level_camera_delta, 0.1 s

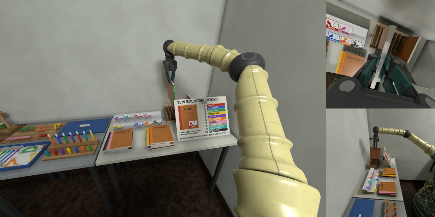R 60 231 886, 8 99 14, 97 -11 23, 11. Base. Head -29 28. Camera 606, 0 47 88, 100 0 0

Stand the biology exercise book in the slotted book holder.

R525502527495504504489 B500500500
